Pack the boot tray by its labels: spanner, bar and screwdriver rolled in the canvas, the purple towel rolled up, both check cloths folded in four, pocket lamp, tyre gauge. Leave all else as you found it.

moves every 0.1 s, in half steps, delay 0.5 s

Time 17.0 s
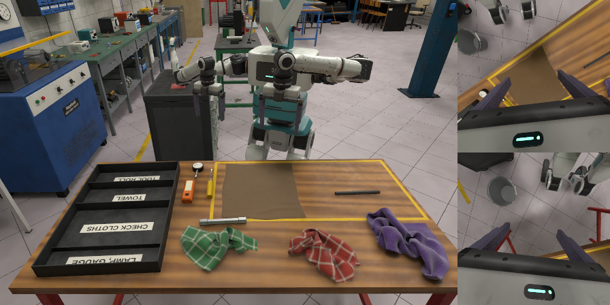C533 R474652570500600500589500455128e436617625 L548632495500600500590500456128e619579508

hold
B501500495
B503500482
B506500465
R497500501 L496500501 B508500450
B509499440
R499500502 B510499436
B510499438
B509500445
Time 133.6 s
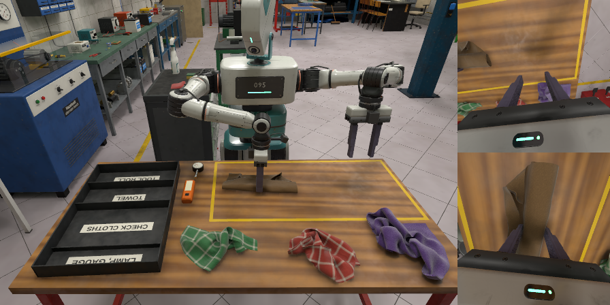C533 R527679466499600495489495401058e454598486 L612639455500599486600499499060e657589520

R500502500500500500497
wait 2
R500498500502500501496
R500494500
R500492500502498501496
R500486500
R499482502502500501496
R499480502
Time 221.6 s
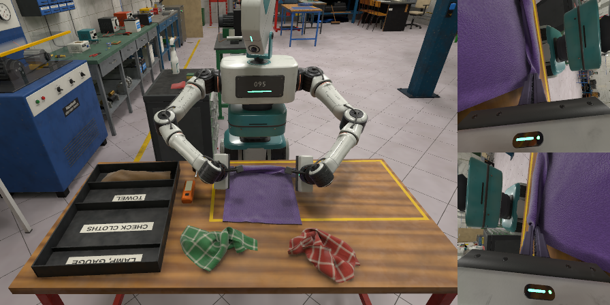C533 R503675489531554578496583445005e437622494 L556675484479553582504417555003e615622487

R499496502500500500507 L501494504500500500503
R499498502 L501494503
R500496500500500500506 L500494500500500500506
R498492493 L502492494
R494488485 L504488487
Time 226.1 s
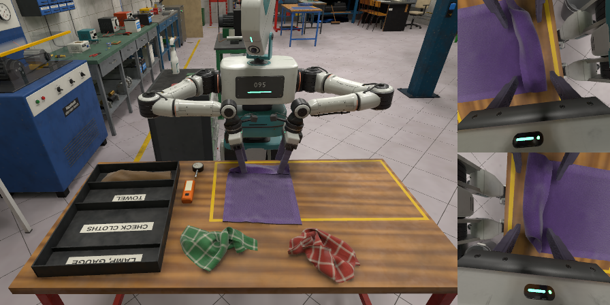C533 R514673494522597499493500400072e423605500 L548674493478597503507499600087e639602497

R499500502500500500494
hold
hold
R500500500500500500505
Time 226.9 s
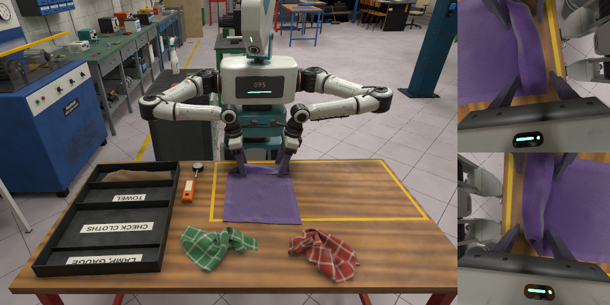C533 R514678494522598499492501400075e423608500 L548679493478597503507499600085e639604497

hold
R501500503500500500492 L499500504500500500490
R501500504500500500484 L498500506500500500481
R500500506 L499500508e498492499
R500500506500500500476 L499500508500500500471
R500500506 L499500508
R500502506498500499492 L499500508500498500490
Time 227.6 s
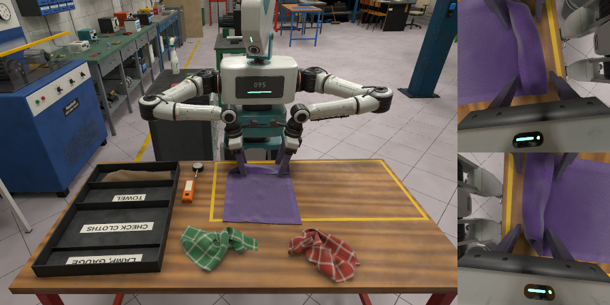C533 R514678494522598499492501400070e423608500 L548679493478597503507499600085e639604497

R498500506 L500500506500498500490
R497500508500500500492 L500500506500500500490
R499500508 L502500507500500500490
R499500508500500500492 L502500507500500500490
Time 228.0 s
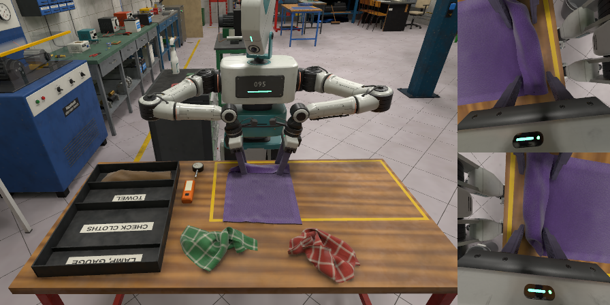C533 R514678495522598499492501400051e424607500 L548679494478597503508499600069e639603497

R500500506 L500500506
R500500506500500500492 L499502508500500500490
R502500507 L499502508
R502500507500500500494 L499502508500500500491
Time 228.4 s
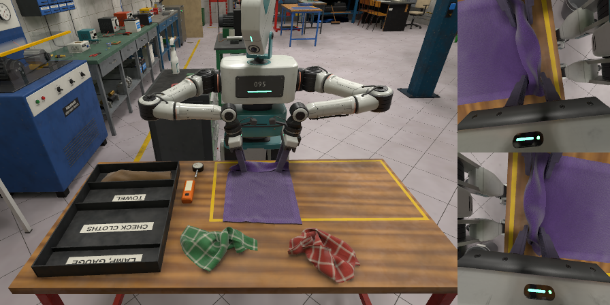C533 R514678496522597498492500400030e423608501 L548679496478597502507499600038e639603497

R500500506 L499502508
R500500506 L499502508500500500496
hold
hold
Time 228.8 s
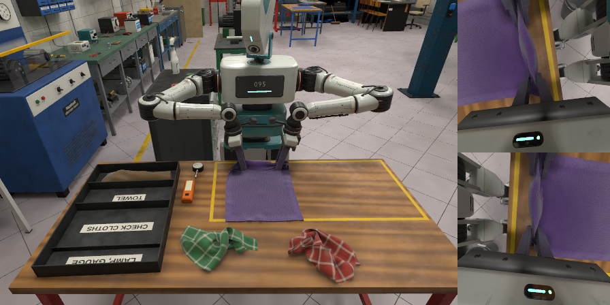C533 R513678498523597498492500400014e423608501 L548679498478597502507499600019e639603497

R500502500 L501504503
hold
hold
hold
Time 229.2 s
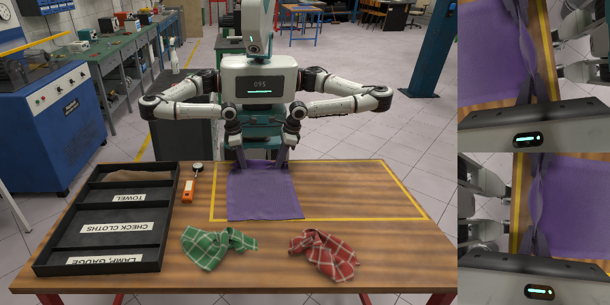C533 R514678499523597498492500400009e423608501 L548678499477597501507500600011e639603497

R498498499511498499497 L502500501513500498497
R498496499523496499505 L502498501524498497504
R497494495530496499500 L501496496530496498500
R498490493532498498500 L502492494533498496504
R499490491532498498500 L500492494535498497500
R499492491532496498500 L501494492532496498504
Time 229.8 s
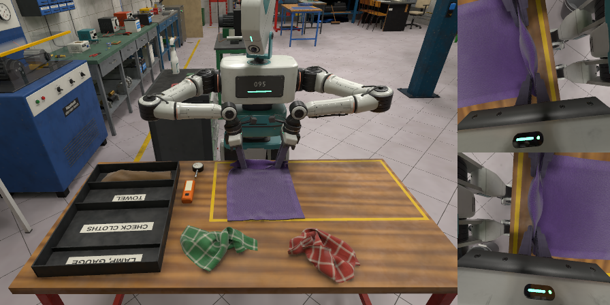C533 R514678500523597499492501400009e423608501 L548678500477597502507499600011e639603497

R499494491532498498500 L503494492532498498500
R499496491532500500500 L503494492532500498500
R499498491532500500500 L501496490532500498500
R499496491532500498500 L501498490530500498500
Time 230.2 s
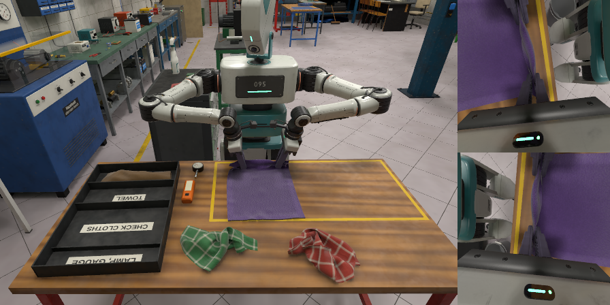C533 R513677498523595519494521402008e423609500 L548677499479595522505479598009e637604496

R498496493530500499500 L501496490530500499500
R498496493527500501500 L501496492528500499500
R498498493525498500500 L501498492526500498500
R498500493523498499500 L501500490524500497500
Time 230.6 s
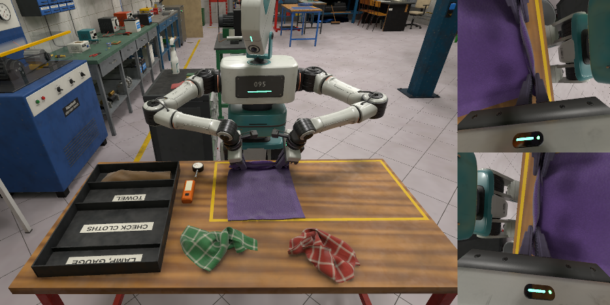C533 R513675496524586545496547412008e428612498 L548675497480586547503452588009e633608493

R500502494522500499500 L501502490522500499500
R500504494521500501500 L503504492520502498500
R498504493519500500500 L502504494520502498500
R497504495517500499500 L502504494520500498500
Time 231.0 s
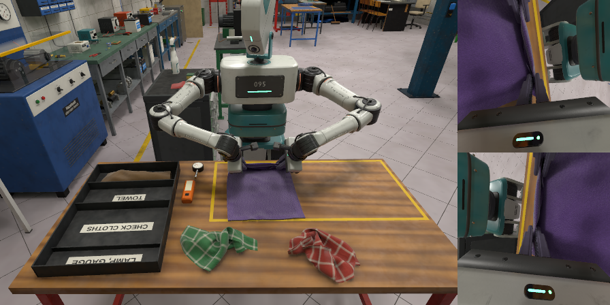C533 R513674494525575561496564423008e433616495 L548674495480575563503436577009e627612490

R499504497517500499500 L502502494515500499500
R499502497515500501500 L501502496513500500500
L500502500509500499500
L500500500
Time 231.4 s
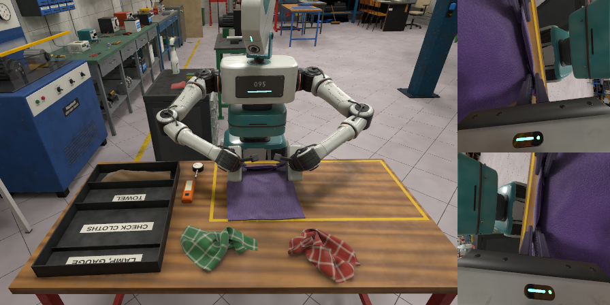C533 R513674492525562574497577436008e440620492 L548675492481562576503422563009e620617488

hold
L502500501
R500500500502500501514 L502500501500502500515
R499498502502498501506 L502498501500502500506
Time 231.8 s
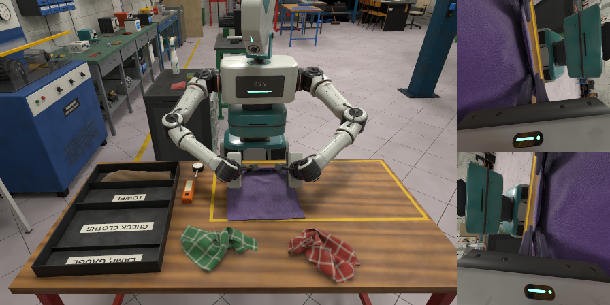C533 R513675492526553581498584446008e445623491 L548675491480552583502416554008e615620487

R499496504500498500512 L501496503500500500512
R499494504 L501494504
R499492502500500500511 L499494502500500500514
R499494496 L499494497e499488497
R499496489500500500505 L499494491498500499506
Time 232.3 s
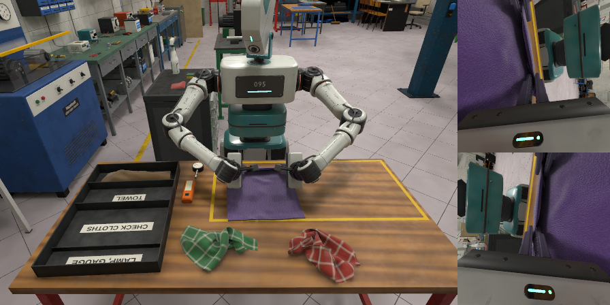C533 R513675492526553581497584446008e445623491 L548675491481552583502416553008e614621487

R502496482 L499494483
R501496477498500499505 L499496477497500501505
R500498475 L498496474
R500498475497500501505 L500496475498500499505
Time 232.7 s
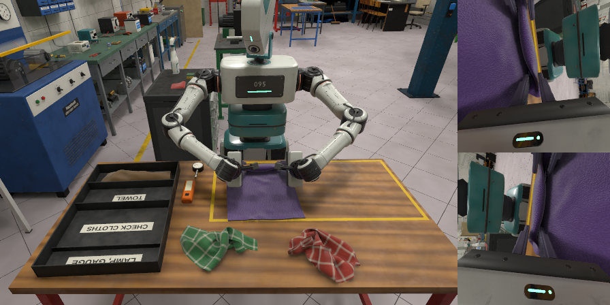C533 R512674492525553581498584446025e445623491 L549674492481552583502416554025e615620487

R501496479496500501500 L501496479496500499500
R500496487496500501506 L499496485494500500506
R499494496491500501500e490480499 L500494494489500501500
R498496499483500501506 L502492501485500501506
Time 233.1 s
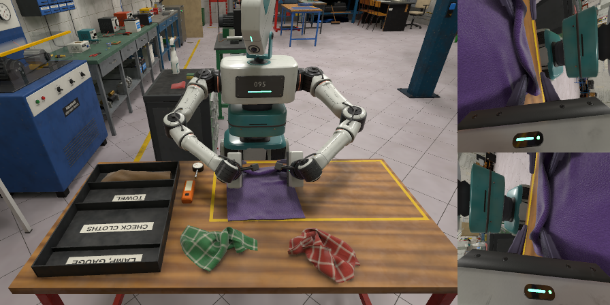C533 R513673489525553581498584446035e447622490 L548673489481553582502416555035e613618486

R497492503477500501500 L503490505477500501500
R497490508470500501506 L504492508470500501506
R496490507466500501500 L505492510466500501500
R496494507464500501506 L506492508463500502506
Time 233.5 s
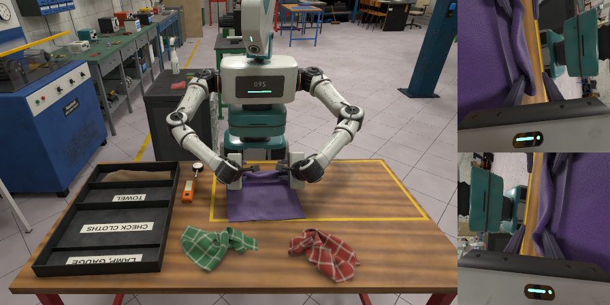C533 R512672484525555580498583444046e450621489 L548672484481556581502418557046e610617485

R494496506464500501500 L504496506464500501500
R494498506464500501500 L504500506466500501500
R494502504466500501500 L504502506468500502500
R495506503468500502500 L506504506468500502500
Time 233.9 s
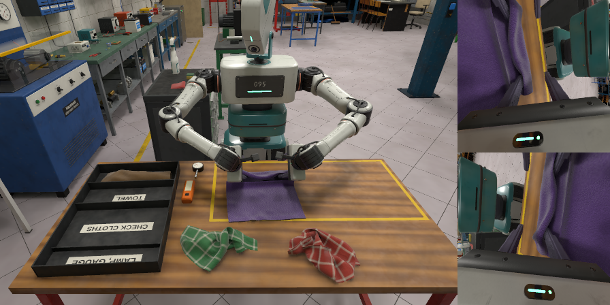C533 R512671485524566571497574433058e442615491 L549670485481566572502427568058e619612487

R494506504468500502500 L506506506466500501500
R494506506466500501500 L504508506466500501500
R494506506466500501500 L504508506468500502500
R494506504468500500500 L503506503468500502500e523482518
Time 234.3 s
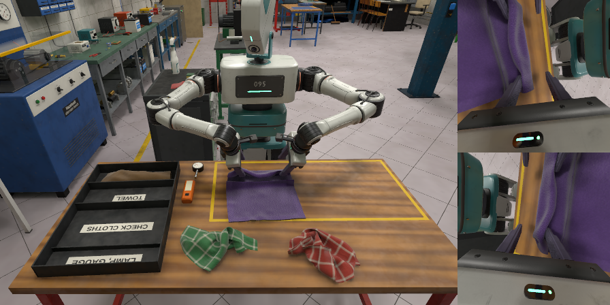C533 R511670487524585547497549413064e431609495 L550670487480585549503451587064e630605491

R497506501472500501500e484486511 L504504501470500501500
R498504499477500501500 L503502499477500501500
R500500500485500499500 L501502498487500500500
hold
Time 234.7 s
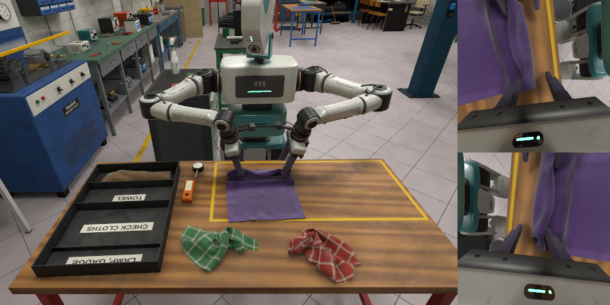C533 R510671488522595523496525403064e424605500 L551671488479595525504475597064e637602496

L500500500500500500500
hold
R500500500502498501493 L500500500500500500493
R500500500497498501500 L500500500497500501500
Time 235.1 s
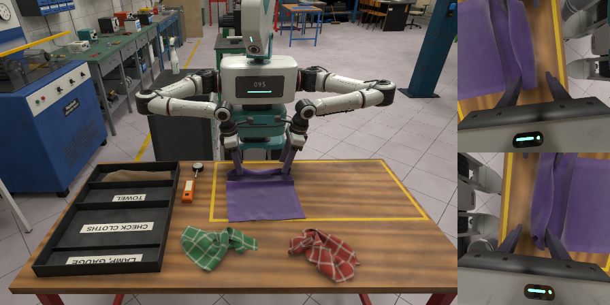C533 R509672489522597504496505400064e420603503 L552672489478597505504496600064e641599499

R503502499494500500487 L501500498493500502486
R503500499489500501500 L501500498491498501500
R502500501487498500492 L501502498489498501479
R502500501489498501500 L500502500487498500500
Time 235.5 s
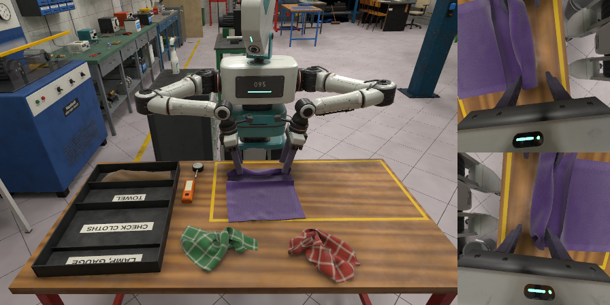C533 R509672489522597500496501400064e420603503 L552672489478598501504500600064e642599499

R503500499489498501500 L500500500489498501500
R501504498491498501500 L501502498491500501500
R500508500494500500496 L501508498494500500496
R500514500494500500500 L500514500496500501500
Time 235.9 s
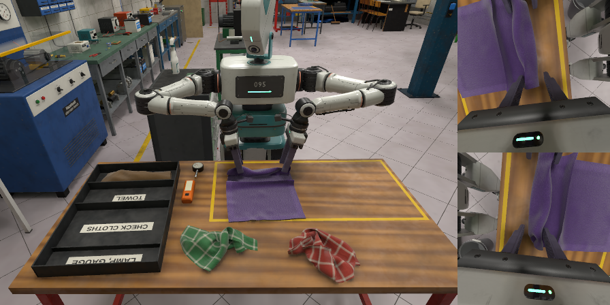C533 R509672489522597497496498400051e420603503 L552672488477597498503503600054e642599500

R500520500 L497518501496500501500
R502520501496500499497 L500518500496500501497
R500516500496500499500 L500516500496500499500
R500510500497500501500 L500510500
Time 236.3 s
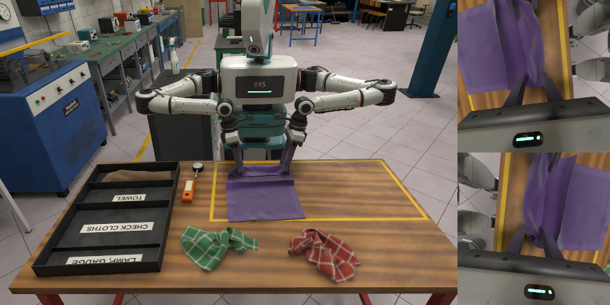C533 R510672489522597489498489401043e420603503 L552672488477597489502511599043e643599501

hold
L500502500
hold
R500500500500500500504
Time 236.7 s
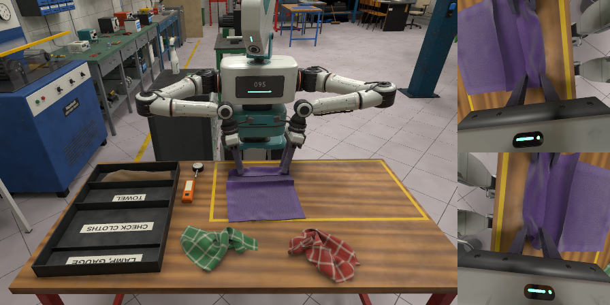C533 R510676489522596485498485401036e420605503 L552676488477596486502515599036e643601501

R500500500500500500495 L501500498499500502495
R499500496 L499500496
R498500493500500500490 L500500494500500500490
R498500493501500498490 L500500494
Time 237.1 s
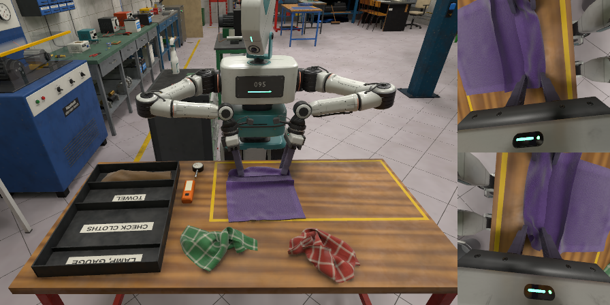C533 R510678489521596483498483401036e420606503 L552678488477596484502517599036e643601500

R497498495499500497490 L500500494500500500493
R497498495 L502500494
R498498493500502500493 L502498494500500500494
R498498493 L500498494
R498498493500500500495 L500498494500500500495
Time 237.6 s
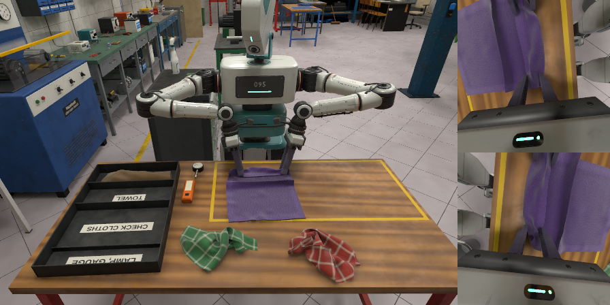C533 R510678488521596483498483401030e420606503 L552678487477596484502517599026e643602500

R498498493 L500500494
L500500494
R499500497
hold
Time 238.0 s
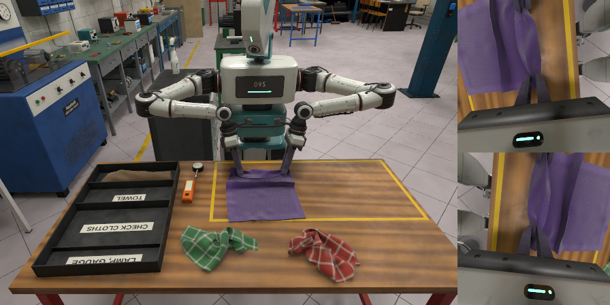C533 R509677487522596483497483401014e419606504 L552677486477596484502517599014e643602501

L500500500498500499496
hold
hold
R500500506502500501495 L501500504504500499493
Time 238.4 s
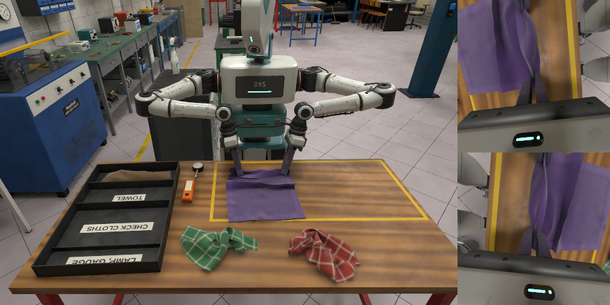C533 R509677486522596483498483401010e419605504 L552677485477596484502517599009e643602500

R501500511504500499495 L501498511506500500500
R500500513506500500495 L501498515506500500500
R499500516508500501500 L500500519509500499500
R500498519508500501500 L499500521509500499500
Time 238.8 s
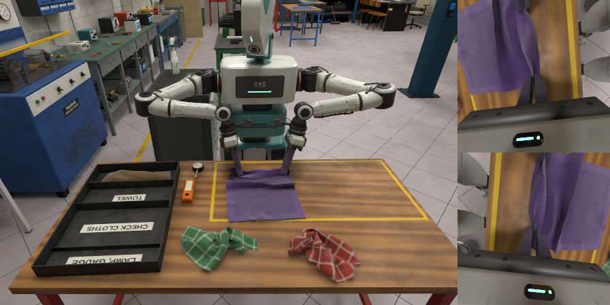C533 R509677485522596483498483401010e419605504 L552677485477596484502517598007e643601500

R499498521508500501500 L501498523509500499500e496492499
R499498521508500501500e500496500 L500498525509500499500
R499498521509500499500e502490501 L501498523511500499500
R500500519509500499500 L501498522508500501500
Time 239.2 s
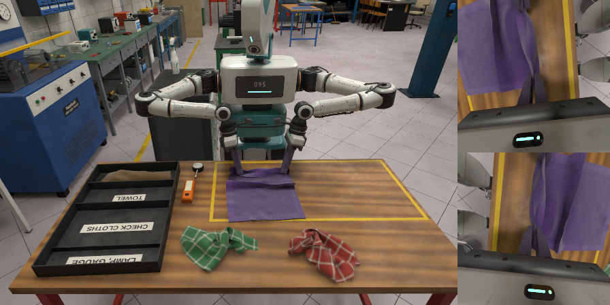C533 R509677487522596486497486401009e419605504 L552677487477596487502514599006e643601501

R501500517508500501500 L502500520508500501500
R503496511508500501500 L499496516506500500500
R501500511506500500500 L498498512506500500500
L500500506504500499500
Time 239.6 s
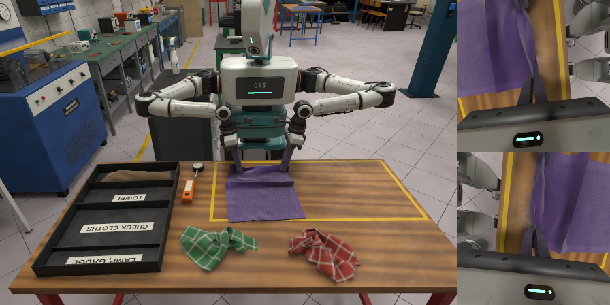C533 R509676492522597492498492400007e419605504 L552677492478597494502507600006e642600500

hold
R502500501
hold
R500500500
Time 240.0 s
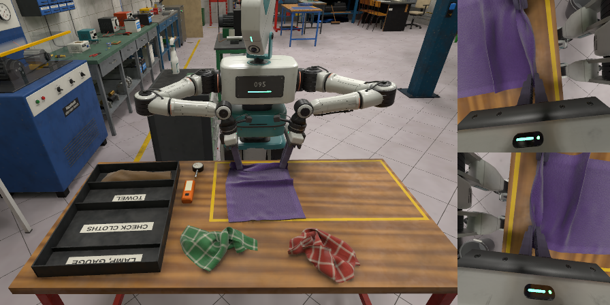C533 R509676495522597497498497400007e419604504 L552676495477597499502502600006e643600500

R500500500502500501500
R497496501508500501500 L499496502506500500500
R497490501515500501500 L501490504513500500500
R497484501519500500500 L503484503517500499500
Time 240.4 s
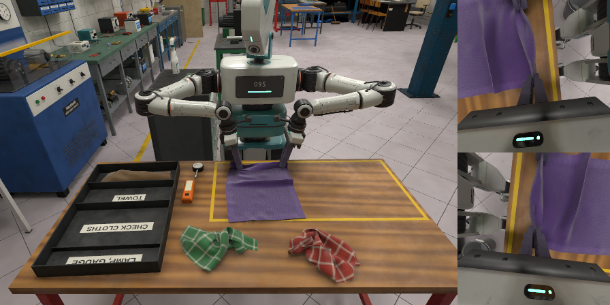C533 R509676496522597499497499400007e419604504 L552676497478597501502499600006e643600500

R499480502522500499500 L503482503522500499500
R500482500523500499500 L503482503523500499500
R499486497525500500500 L503486505523500499500
R499488496528500499500 L502490501527500501500
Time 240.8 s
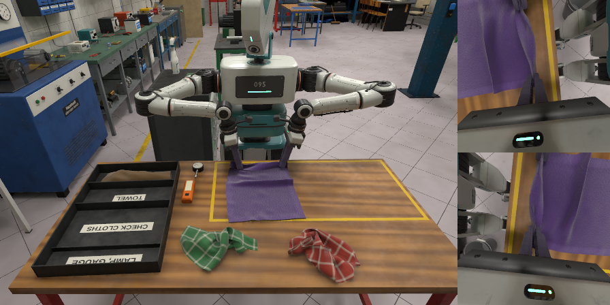C533 R509676496522598500497500400007e419604504 L552676497478597502502499600006e643600500

R498490493532500500500 L502494494530500499500
R498494487534500501500 L503496486534500499500
R500496481536500499500 L501496479536502499500
R499498478534500499500 L501496477534500499500
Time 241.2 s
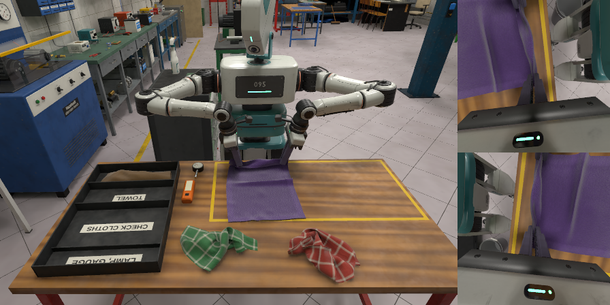C533 R508671496522596516497517402007e420604503 L553672498478596517501483598005e642599500

R498498480532500500500 L501496479532500498500
R497498482532500500500 L500500481530500499500
R497502482530500499500 L500506481530500499500
R497508482527500501500 L501510479528500499500
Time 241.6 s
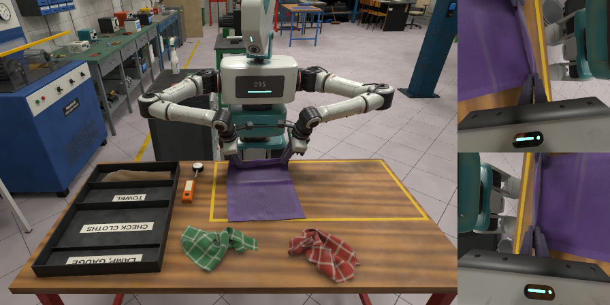C533 R508669495523591535497536407007e424606500 L553670497478591535501464593005e639602497

R497516482525500500500 L501514479526502498500
R498518480525500500500 L501516479524502497500
R499518483523498501500 L502516482523500499500
R500516487521498501500 L501514485522500499500
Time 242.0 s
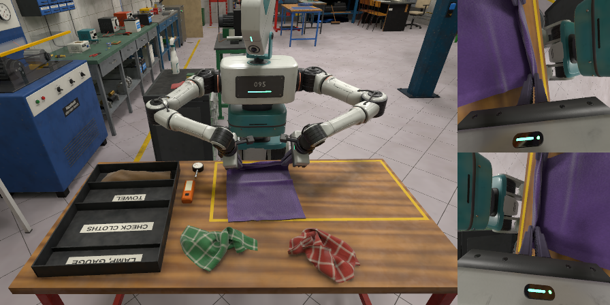C533 R508668490524579557498559419007e432611495 L553669492478579558502441581005e631607492

R501512492519500500500 L501512490518500497500
R499506496510500501500 L499506496511500499500
hold
L502500501
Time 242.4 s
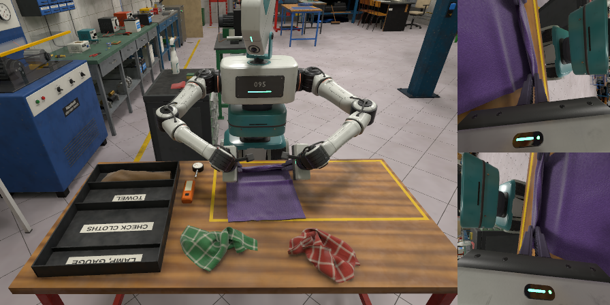C533 R508671485524563574498576436007e442617491 L553672487479563574502424565005e621613488

R500500500500500500500
R498500499502500501506 L500500500501500498515
L499498502503500499506
R499498504500500500512 L501496503502502501512
